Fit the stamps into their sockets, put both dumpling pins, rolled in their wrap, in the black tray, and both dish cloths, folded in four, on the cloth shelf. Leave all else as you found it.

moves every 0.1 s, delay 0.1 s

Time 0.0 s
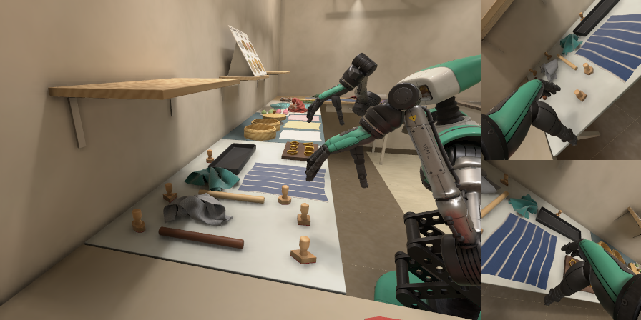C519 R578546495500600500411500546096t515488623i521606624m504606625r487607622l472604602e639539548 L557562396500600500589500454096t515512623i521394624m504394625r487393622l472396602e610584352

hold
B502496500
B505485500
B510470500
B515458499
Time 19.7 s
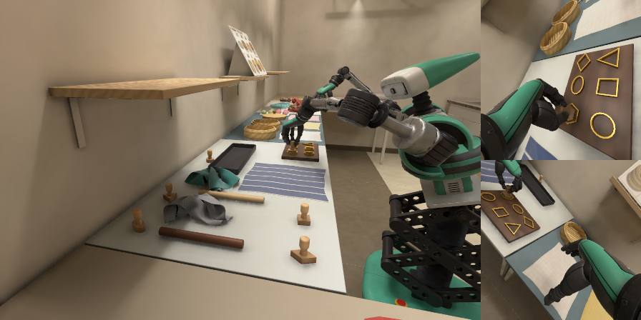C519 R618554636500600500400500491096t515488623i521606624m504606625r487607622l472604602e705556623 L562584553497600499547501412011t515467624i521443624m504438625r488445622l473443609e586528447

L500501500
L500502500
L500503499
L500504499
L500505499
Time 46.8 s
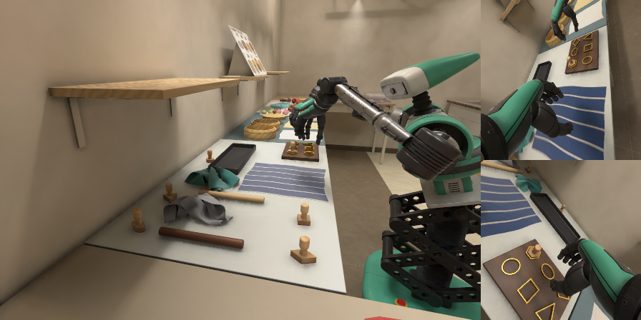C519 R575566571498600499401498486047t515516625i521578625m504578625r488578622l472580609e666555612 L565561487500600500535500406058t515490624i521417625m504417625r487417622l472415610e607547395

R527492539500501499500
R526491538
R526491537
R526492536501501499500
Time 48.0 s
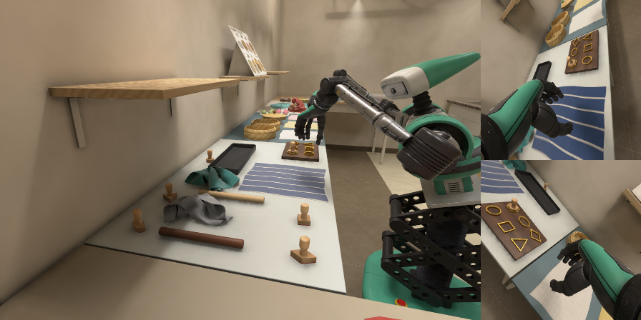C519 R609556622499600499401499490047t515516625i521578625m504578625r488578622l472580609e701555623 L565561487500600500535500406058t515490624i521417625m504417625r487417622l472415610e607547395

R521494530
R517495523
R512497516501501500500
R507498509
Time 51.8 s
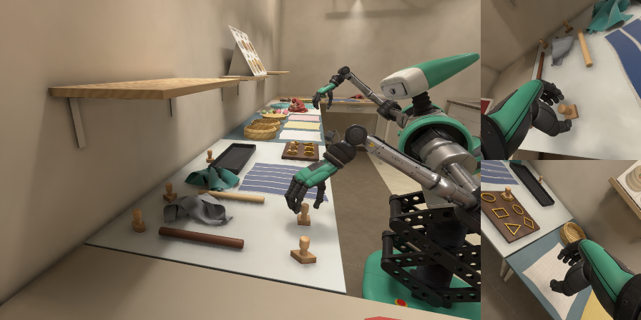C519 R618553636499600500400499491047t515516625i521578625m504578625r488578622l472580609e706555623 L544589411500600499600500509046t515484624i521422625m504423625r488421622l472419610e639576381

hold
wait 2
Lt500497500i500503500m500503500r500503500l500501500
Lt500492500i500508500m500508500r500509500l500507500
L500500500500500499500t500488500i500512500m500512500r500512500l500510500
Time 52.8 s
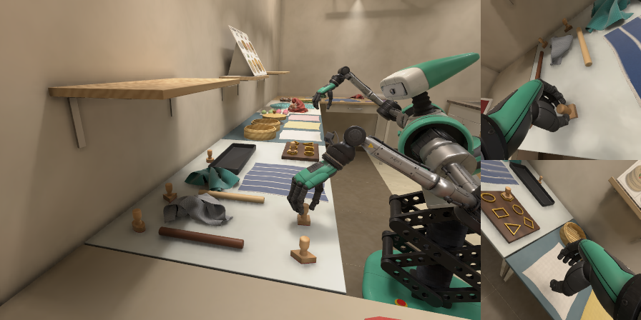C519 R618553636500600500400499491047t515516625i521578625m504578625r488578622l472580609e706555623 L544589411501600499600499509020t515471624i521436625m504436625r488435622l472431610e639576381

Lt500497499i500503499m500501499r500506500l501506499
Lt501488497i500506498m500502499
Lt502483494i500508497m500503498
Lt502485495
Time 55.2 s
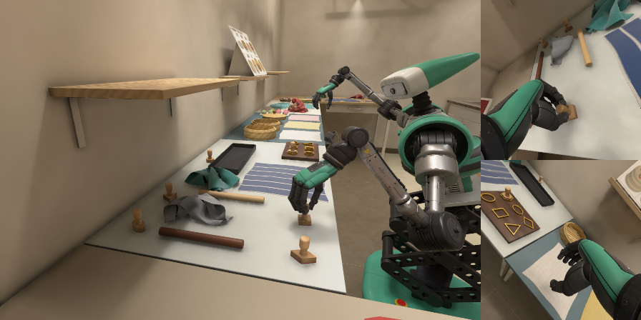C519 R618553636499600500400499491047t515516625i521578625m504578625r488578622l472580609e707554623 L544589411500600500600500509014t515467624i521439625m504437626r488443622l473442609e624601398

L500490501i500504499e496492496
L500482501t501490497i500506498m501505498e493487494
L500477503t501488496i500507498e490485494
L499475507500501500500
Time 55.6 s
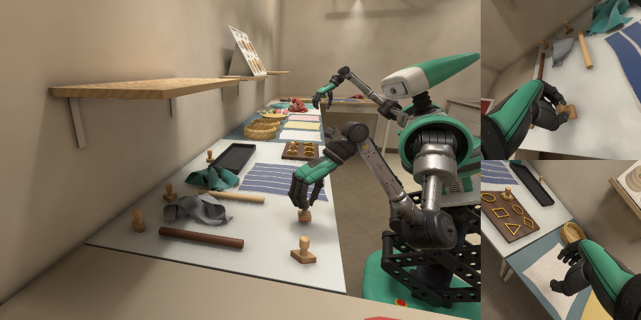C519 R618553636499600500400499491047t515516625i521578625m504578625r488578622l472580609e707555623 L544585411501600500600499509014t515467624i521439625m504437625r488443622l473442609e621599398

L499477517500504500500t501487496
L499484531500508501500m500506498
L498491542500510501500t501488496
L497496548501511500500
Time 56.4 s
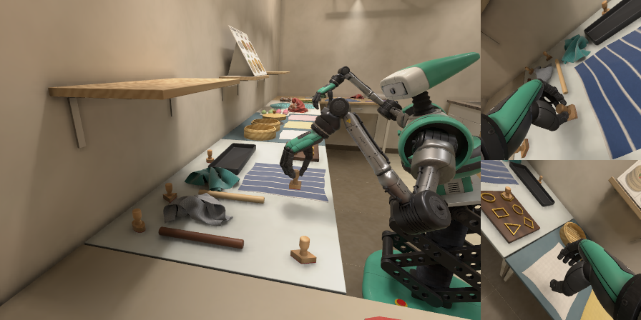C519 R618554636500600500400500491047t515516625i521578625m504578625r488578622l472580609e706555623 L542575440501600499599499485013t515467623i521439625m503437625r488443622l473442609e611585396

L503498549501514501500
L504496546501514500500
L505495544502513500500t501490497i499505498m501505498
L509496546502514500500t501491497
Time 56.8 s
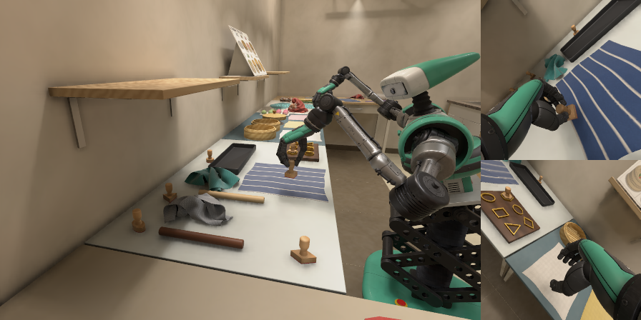C519 R618553636500600500400500491047t515516625i521578625m504578625r488578622l472580609e707555623 L543574461500600498594499466013t515467624i521440625m503438625r488443622l473442609e607572395

L513495549501516500500i499505499
R500500500 L515492548501517501500t501490497
L516490547501517501500t501489497i500506499
L517491548501516500500
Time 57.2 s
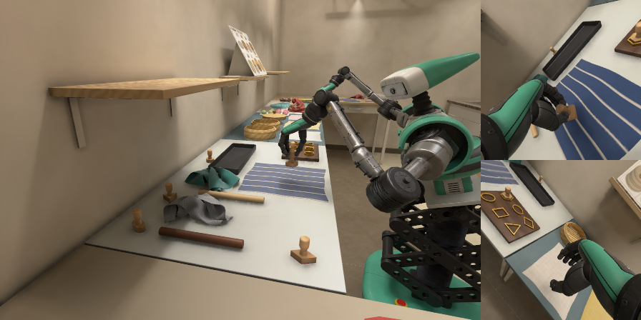C519 R618554636500600500400500491047t515516625i521578625m504578625r488578622l472580609e706555623 L548572481500600499584499445014t515467624i521439625m504438625r488443622l473442609e596575407

L517492549501516500500t501490497
L517495549500517500500t500492498i499505498
L518497548500517500500
L520497547501516500500t500493498i499504498
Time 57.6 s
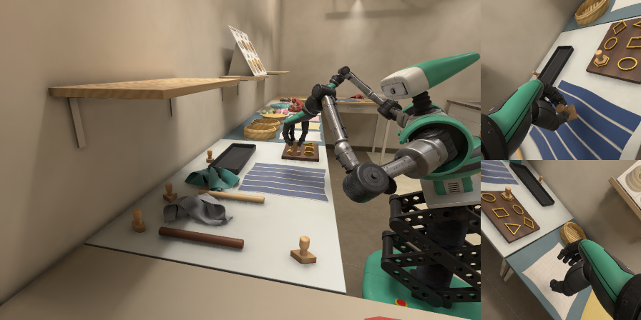C519 R618553636500600500400500491047t515516625i521578625m504578625r488578622l472580609e707555623 L555569503500600499567499426014t515467624i521440625m504438625r488443622l473442609e586577424

L521496547502516500500m500504498
L522496546501516500500t501492498
L522497545501517501500t501491497m500505498
L522498545502517501500t501489497i500505499e496495532
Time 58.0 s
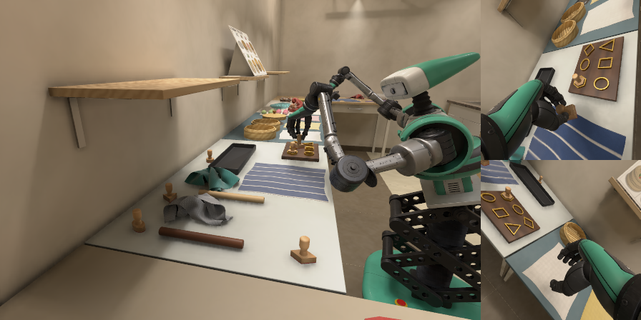C519 R618553636500600500400500491047t515516625i521578625m504578625r488578622l472580609e707555623 L564567523500600500547500412014t515468624i521440625m504438625r488443622l473442609e582577441

L522499545502516500500t501488496m501505498e497493530
L522500545502516500500i500506498e499494533
L523501546502516500500t501489497
L524500546502516501500t501490497i499506498
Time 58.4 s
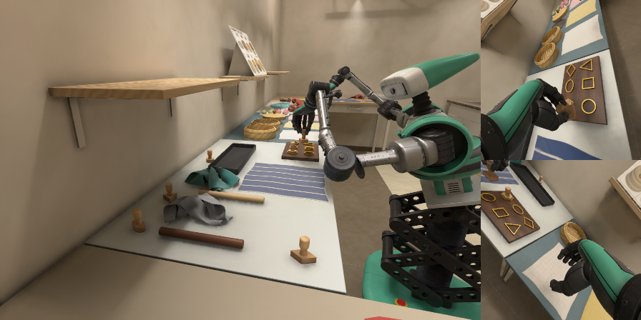C519 R618554636500600500400500491047t515516625i521578625m504578625r488578622l472580609e706555623 L573567544499600501523501403013t515467624i521440625m504437625r488443622l473442609e580574456

L524499544502516501500
L521502538502514500500
L516508530502511500500
L509516516501506500500
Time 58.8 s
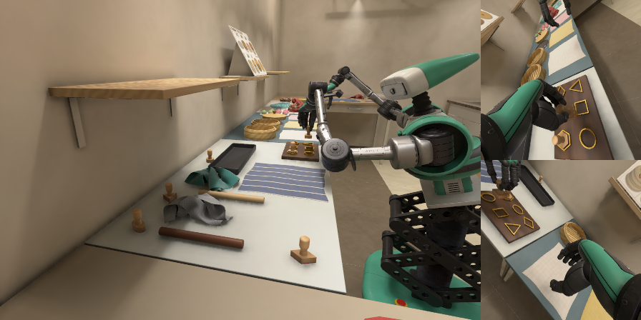C519 R618553636499600500400499491047t515516625i521578625m504578625r488578622l472580609e706555623 L583568563499600503500503400014t515467624i521440625m504437625r488443622l473442609e583572472

L503522504
L500521498501500500500
L500516498
L500511499
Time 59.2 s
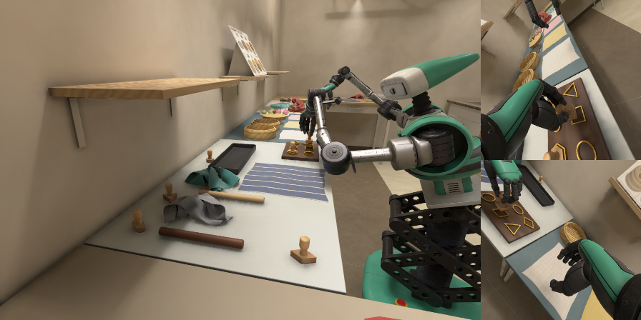C519 R618554636500600500400500491047t515516625i521578625m504578625r488578622l472580609e706555623 L585576567499600504494504400014t515467624i521440625m504437625r488443622l473442609e584577473

L501506500
L501503500
hold
hold
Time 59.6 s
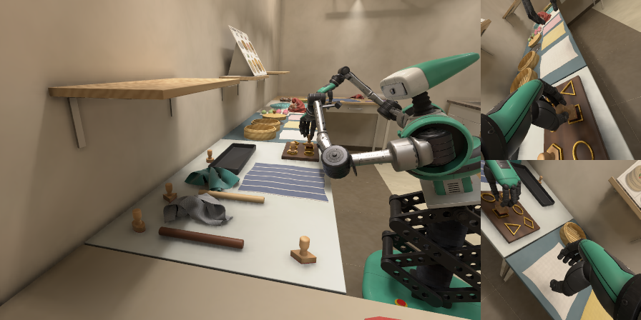C519 R618553636499600500400499491047t515516625i521578625m504578625r488578622l472580609e706555623 L585579567499600504494504400014t515467624i521440625m504437625r488443622l473442609e584579471

L500500499
L500501499
L501502500
L501502500499500500500
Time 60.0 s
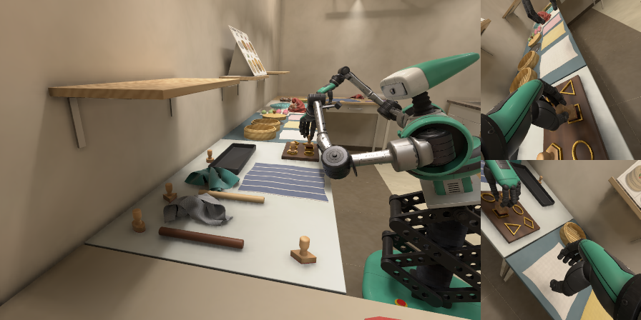C519 R618553636499600500400499491047t515516625i521578625m504578625r488578622l472580609e706555623 L585580567499600504494504400014t515467624i521440625m504437625r488443622l473442609e584579471

L501502500
L502502500499499499500
L502503499
L501502499
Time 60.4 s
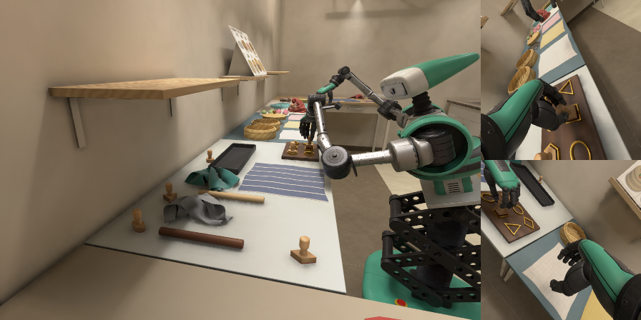C519 R618554636499600500400499491047t515516625i521578625m504578625r488578622l472580609e706555623 L586581567500600503495503400014t515467624i521440625m504437625r488443622l473442609e584580472

L501503500
L501504500
L501504500
L501504499
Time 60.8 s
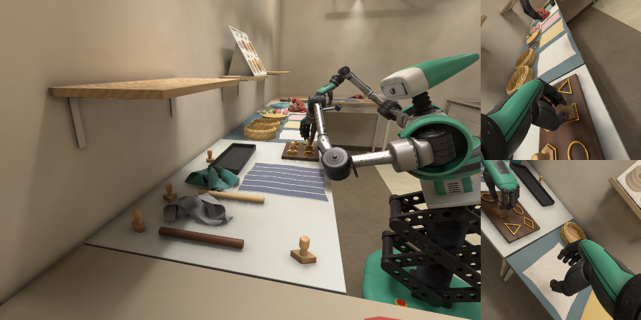C519 R618554636499600500400499491047t515516625i521578625m504578625r488578622l472580609e706555623 L586583567500600503495503400014t515467624i521440625m504437625r488443622l473442609e585581471

L501505499
L501505500
L501503500
L501503500499500500500
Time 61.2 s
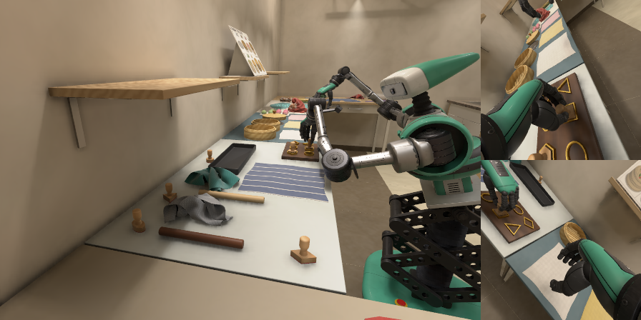C519 R618553636499600500400499491047t515516625i521578625m504578625r488578622l472580609e706555623 L587585567500600503496503400014t515467624i521440625m504438625r488443622l473442609e585582470

hold
L500502500
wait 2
Lt500494499i500502500m500504499
Lt499500500i500501500m500501500
Lt500501500i500499500m500499500r500499500l500499500
Lt500502500i500498500m500498500r500498500l500498500
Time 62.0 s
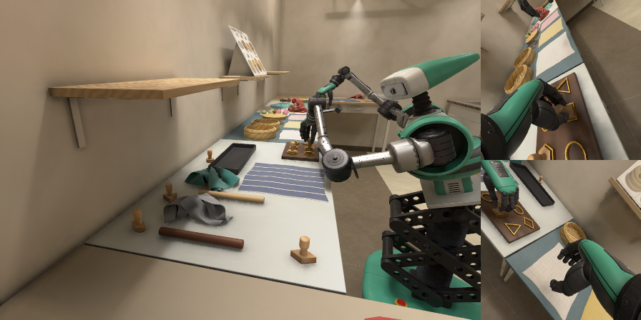C519 R618554636499600500400499491047t515516625i521578625m504578625r488578622l472580609e706555623 L587585567500600502495502400015t515468624i521440625m504436625r488443622l473442609e585582471

Lt500502500i500497500m500498500r500497500l500497500
Lt500502500i500497500m500497500r500496500l500496500
Lt500508500i500490500m500492500r500491500l500490501
Lt500512500i500487500m500489500r500487500l499484501
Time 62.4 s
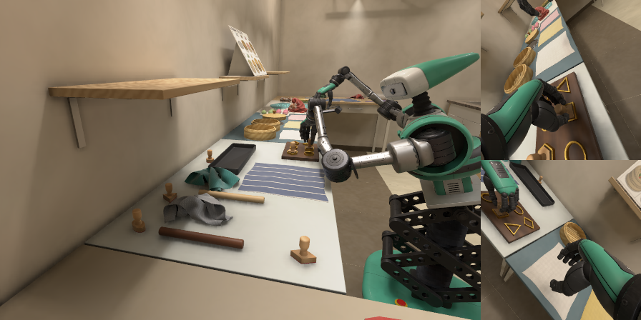C519 R618553636499600500400499491047t515516625i521578625m504578625r488578622l472580609e706555623 L587585567500600502496502400020t515471624i521437625m504433625r488440622l473438609e585582471

Lm500492500l499485500
Li500494500r500490500l500491499
hold
hold
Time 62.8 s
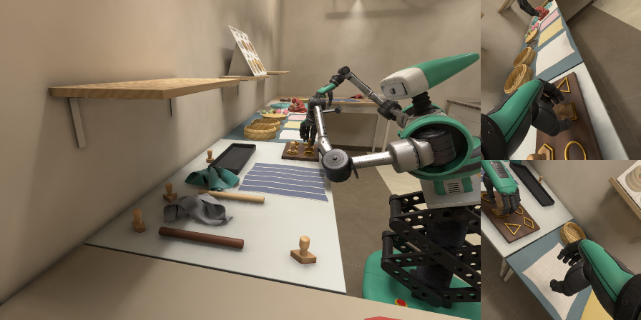C519 R618553636499600500400499491047t515516625i521578625m504578625r488578622l472580609e706555623 L587585567500600502496502400042t515482624i521425625m504424625r487426622l472422609e585582471

hold
hold
L500497500
L500493500
L500486500
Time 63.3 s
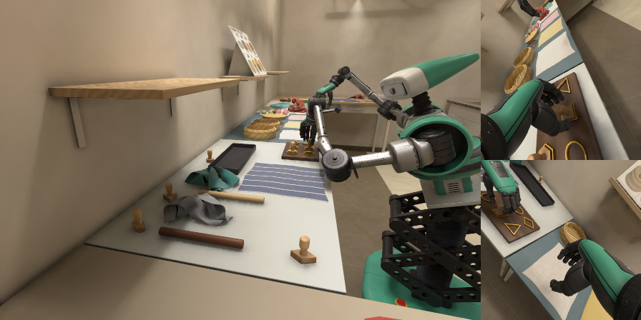C519 R618554636500600500400500491047t515516625i521578625m504578625r488578622l472580609e706555623 L587585567500600502496502400043t515482624i521424625m504424625r487424622l472422609e585582471

L501480500
L500474498500499500500
L497472494500498500500
L492477483500495500500
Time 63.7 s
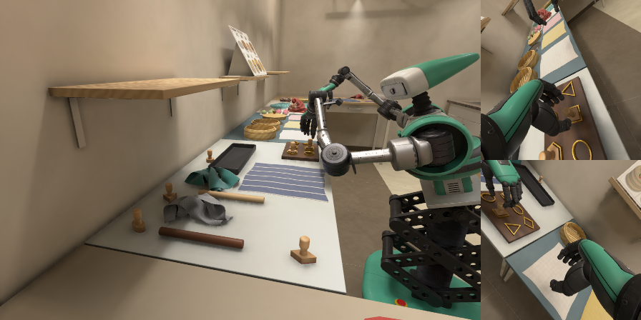C519 R618553636499600500400499491047t515516625i521578625m504578625r488578622l472580609e706555623 L586575566500600502496502400043t515482624i521424625m504424625r487424622l472422609e584577473

L486485471500492500500e493494478
L480492462500490500500
L477496457499488500500
L477499454499487499500
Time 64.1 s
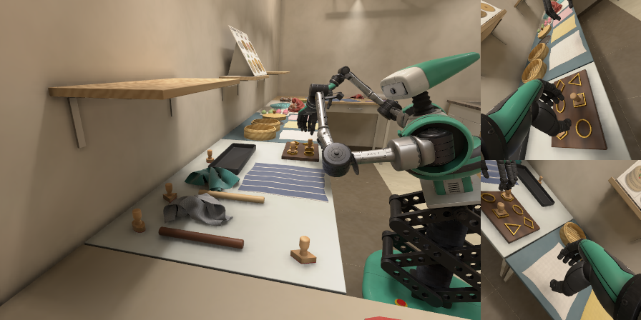C519 R618553636499600500400499491047t515516625i521578625m504578625r488578622l472580609e707555623 L579570553500600502509502400043t515482624i521424625m504424625r487424622l472422609e582575465

L477499452499487499500
L477498452499487500500
L477496454499486500500
L478496453498486500500
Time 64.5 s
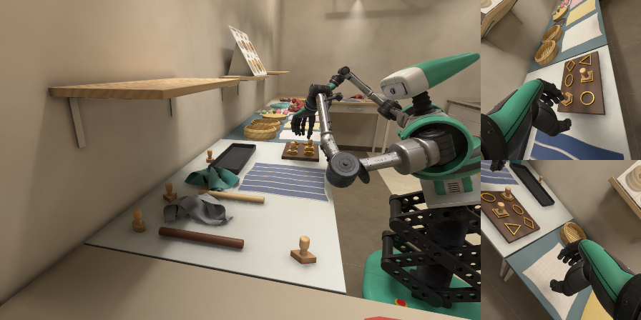C519 R618554636499600500400499491047t515516625i521578625m504578625r488578622l472580609e707555623 L569569532500600502529502404043t515482624i521424625m504424625r487424622l472422609e581577448

L478497452498487500500
L479499452499487500500
L480499452499486500500
L481500453499486500500
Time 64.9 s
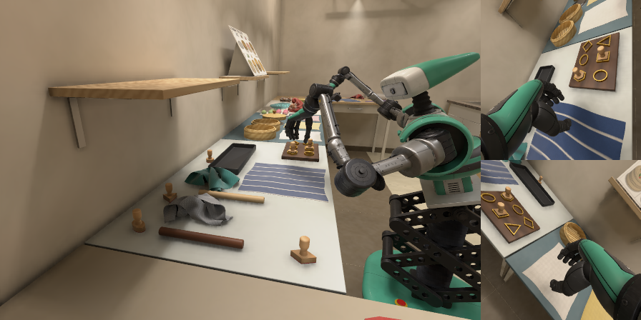C519 R618554636499600500400499491047t515516625i521578625m504578625r488578622l472580609e707555623 L560568511500600501548501412043t515482624i521424625m504424625r487424622l472422609e584577431

L481501454499486500500e515494462
L481502453499486500500
L482501452500485500500
L483499451500485500500
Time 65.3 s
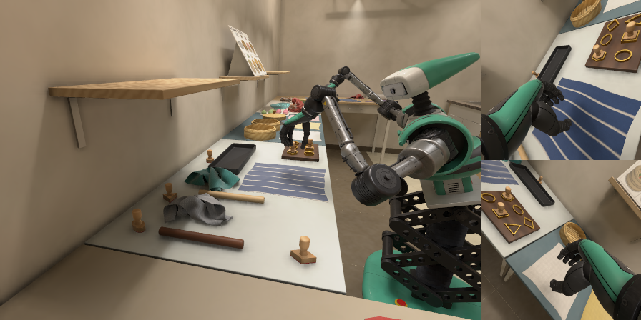C519 R618554636499600500400499491047t515516625i521578625m504578625r488578622l472580609e707555623 L552569490500600500566500425043t515482624i521424625m504424625r487424622l472422609e591575414

L483498449499485500500
L483498449499485499500
L484499449500486499500
L486500455500487500500e525487476
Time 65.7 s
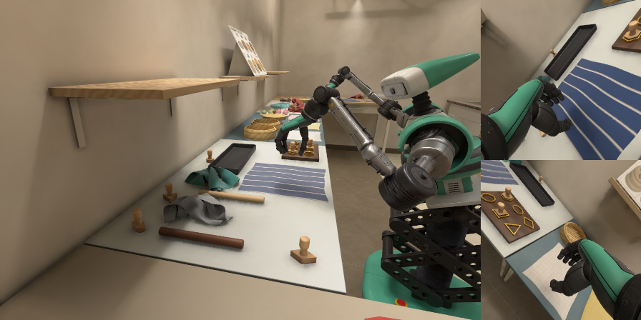C519 R618553636499600500400499491047t515516625i521578625m504578625r488578622l472580609e707555623 L544568468501600500581500442043t515482624i521424625m504424625r487424622l472422609e602570399

L487500461499488501500e512506491
L488503460499489500500e505523500
L489504455499488500500
L490505450500486500500
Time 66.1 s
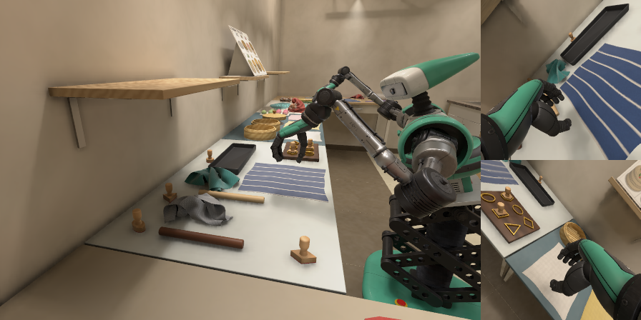C519 R618553636499600500400499491047t515516625i521578625m504578625r488578622l472580609e706555623 L539569450500600500590500457043t515482624i521424625m504424625r487424622l472422609e609571393

L492504449499487500500
L494503449499487499500
L496501450499488499500
L498500450499488500500
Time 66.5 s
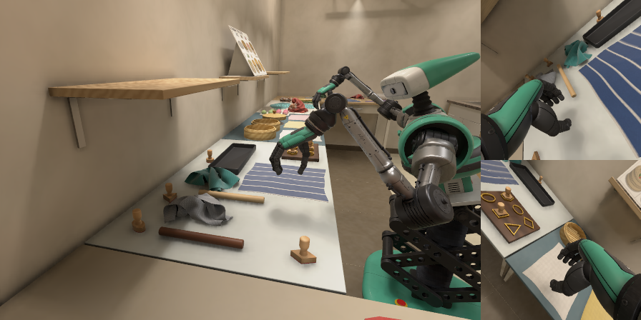C519 R618554636499600500400499491047t515516625i521578625m504578625r488578622l472580609e707555623 L536570428500600500597500476043t515482624i521424625m504424625r487424622l472422609e611581394

L499501450499488500500
L499503450499489499500
L498503448499489499500
L499503447500489500500
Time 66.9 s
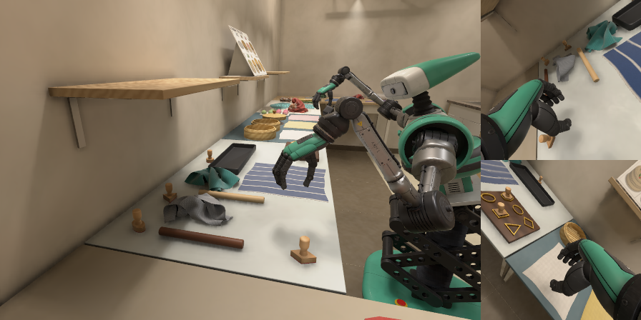C519 R618553636499600500400499491047t515516625i521578625m504578625r488578622l472580609e707555623 L535570406500600500600500493043t515482624i521424625m504424625r487424622l472422609e614584394

L500502447500489500500
L500502448499489499500
L499503450499489499500
L499509458499491500500
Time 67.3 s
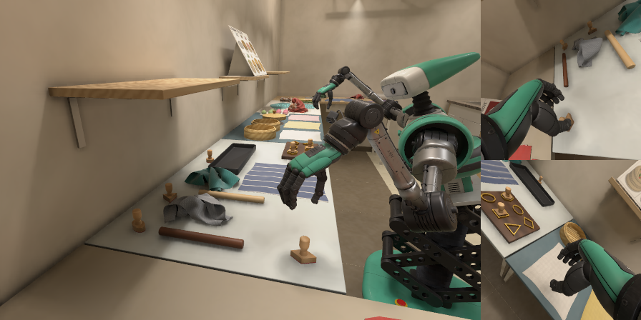C519 R618553636499600500400499491047t515516625i521578625m504578625r488578622l472580609e707555623 L535571383500600500600500510043t515482624i521424625m504424625r487424622l472422609e615584393

L500516473499494500500
L501521487499496500500
L500520496
L500516499500500500500
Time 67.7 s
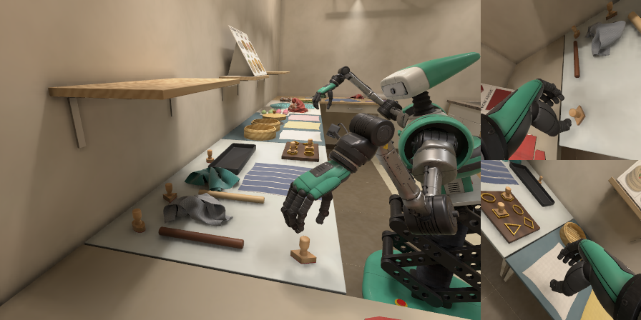C519 R618553636499600500400499491047t515516625i521578625m504578625r488578622l472580609e707555623 L535577372500600500598500518043t515482624i521424625m504424625r487424622l472422609e616586393

L500511500
L500506501
hold
hold
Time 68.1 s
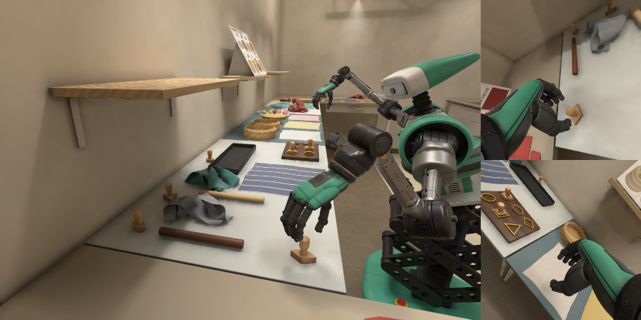C519 R618553636499600500400499491047t515516625i521578625m504578625r488578622l472580609e707555623 L535581372500600500598500518043t515482624i521424625m504424625r487424622l472422609e617589395

hold
L501501500
L501504500
L500509501
L500512502
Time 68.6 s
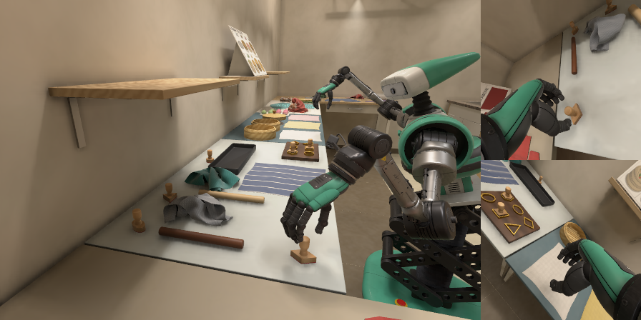C519 R618553636499600500400499491047t515516625i521578625m504578625r488578622l472580609e707555623 L535583373500600500598500518043t515482624i521424625m504424625r487424622l472422609e617590395

L501514502
L501513501
L501510500
L500506500
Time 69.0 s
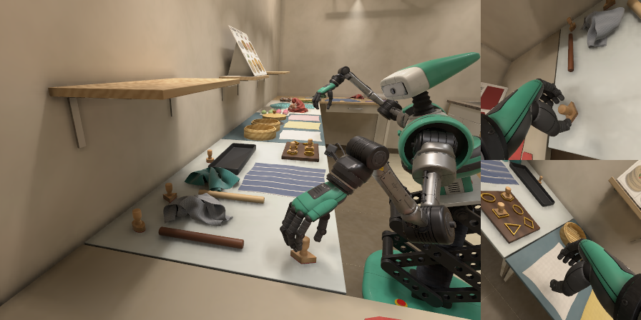C519 R618553636500600500400500491047t515516625i521578625m504578625r488578622l472580609e707555623 L535588373500600500598500518043t515482624i521424625m504424625r487424622l472422609e619594396

L500503500
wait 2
Lt500497500i500502500m500503500r500503500l500504500
Lt500491500i500508500m500508500r500509500l500510500
Lt500488500i500511500m500512500r500513500l500513500
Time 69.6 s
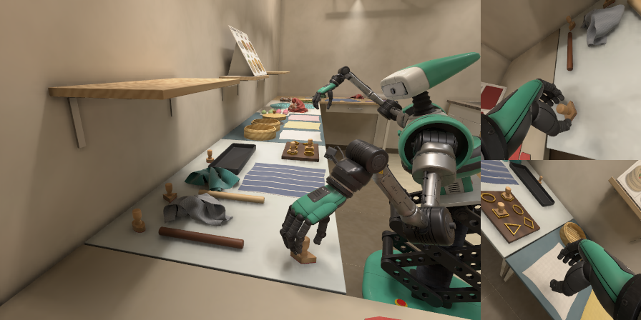C519 R618553636499600500400499491047t515516625i521578625m504578625r488578622l472580609e707555623 L535590373500600500598500518042t515482624i521425625m504425625r487424622l472422609e619595397

Lt500489500i500511500m500512500r500512500l500508500
Lt500498500i500501500m500501500r500505499
Lt501486496i500508498m500504498r500503499l500503500
Lt500498500i500503500m500502500
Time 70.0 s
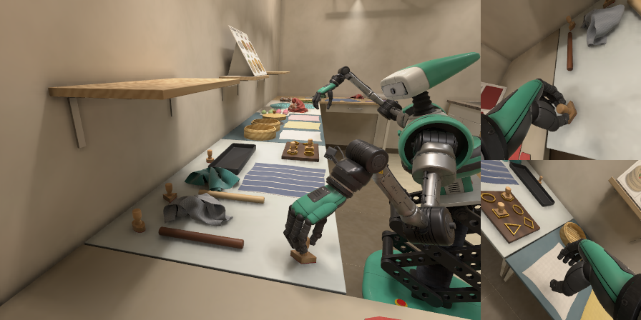C519 R618553636499600500400499491047t515516625i521578625m504578625r488578622l472580609e707555623 L535590373500600500598500518019t515470624i521436625m504437625r487438622l472434609e619595397

Lr500501500
Lt501494498i500503499m500502499r500502500l500502500
Lt503478491i499509496m500504497
Lt503474489i499511495m500505497
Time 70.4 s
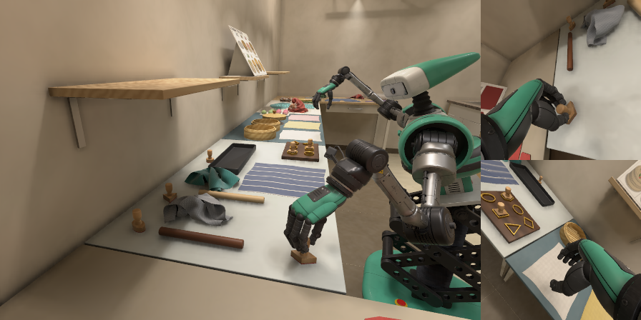C519 R618553636499600500400499491047t515516625i521578625m504578625r488578622l472580609e707555623 L535589373500600500598500518016t515469624i521438625m504437625r487439621l472437609e619595397

Lt502481493i499510497
Lt502481492i499513496m501508497
Lt502480491i499514495
Lt502478491i499516494m501511496r500502500l500502500
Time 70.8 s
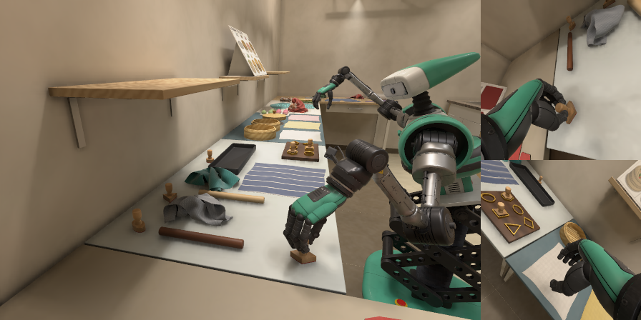C519 R618553636499600500400499491047t515516625i521578625m504578625r488578622l472580609e707555623 L535589373500600500598500518013t516464622i521437625m503436625r487440621l472438609e619595397

L500499500t501479492i500515495
L499495500
L499490501t501480492m501510496
L499482502t501482493i498512496
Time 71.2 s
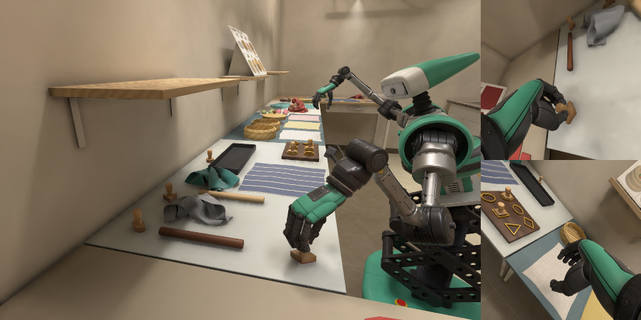C519 R618553636500600500400500491047t515516625i521578625m504578625r488578622l472580609e707555623 L535589373500600500598500518012t516464623i522438625m504436625r487442621l472440609e619595396

L498475505t501484494i498510497m501509497
L499471512500501500500t501486495i498509497
L501472521500503500500t501487495i499509497m501508497
L502481535500505500500t501488496i499508497e498492497
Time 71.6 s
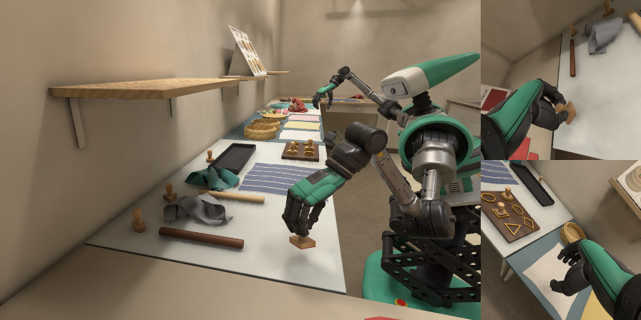C519 R618553636499600500400499491047t515516625i521578625m504578625r488578622l472580609e707555623 L534579376500600500599500517012t515464623i521438625m504436625r487442621l472440609e616589395

L502490547500506500500t501489496
L502496553500507500500i499507498
L501497554501508500500t501488496
L502498554501509500500t501486496i499507498
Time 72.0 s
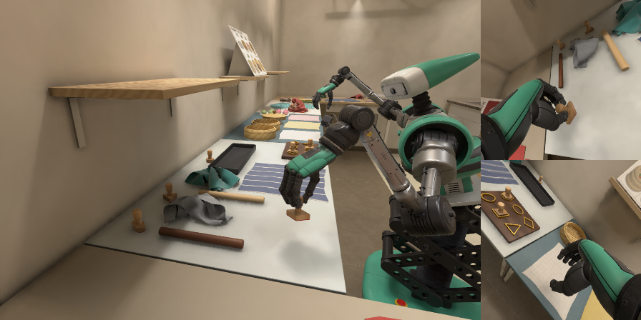C519 R618553636500600500400500491047t515516625i521578625m504578625r488578622l472580609e706555623 L535573395500600499600500509013t515465623i521439625m504436625r487442621l472440609e615587395

L502498554501509500500t501486495i500508497
L502498555501508500500
L502497557501508500500t501486495
L502497557501508500500
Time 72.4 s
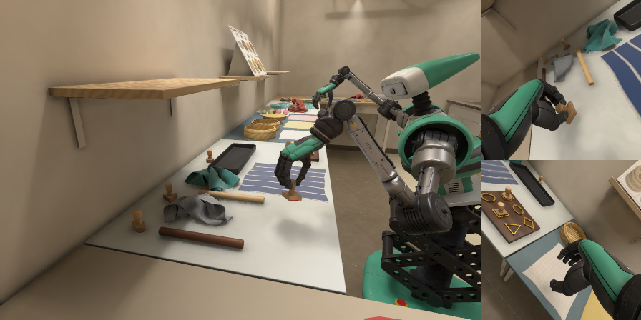C519 R618553636500600500400500491047t515516625i521578625m504578625r488578622l472580609e706555623 L535573418500600499600500496013t515465623i522439624m504436625r487442621l472440609e613586396

L502498557501509500500
L503498556501509500500
L504498555501509500500
L505498551502509500500
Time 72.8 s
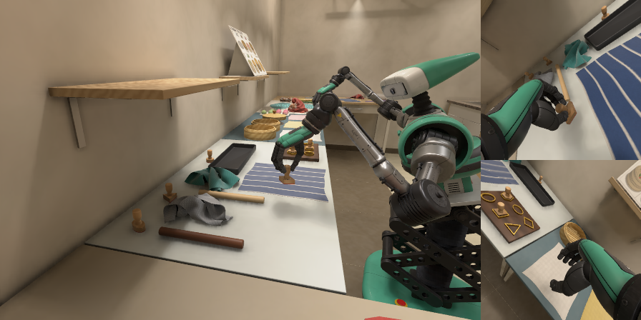C519 R618553636500600500400500491047t515516625i521578625m504578625r488578622l472580609e706555623 L536572443501600498599499483013t515465623i522439624m504436625r487442621l472440609e609577395

L506498546502508500500e484492512
L508497547502509501500e474513527
L510496552501511501500e470517535
L511494553500511500500e471512537
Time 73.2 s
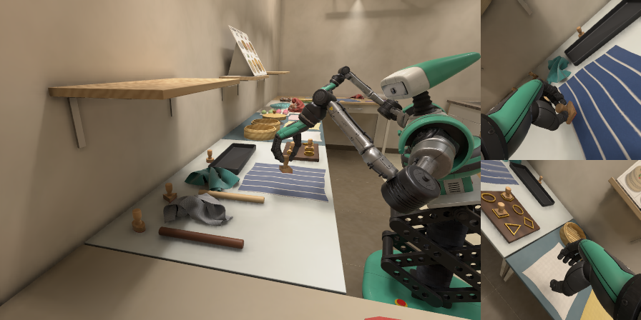C519 R618553636499600500400499491047t515516625i521578625m504578625r488578622l472580609e707555623 L539571464500600499596499471013t515465623i522439624m504436625r487442621l472440609e602572400

L512492553501511500500
L513492553501512500500
L515494553501512500500e480498536
L515495553501512501500e484491530
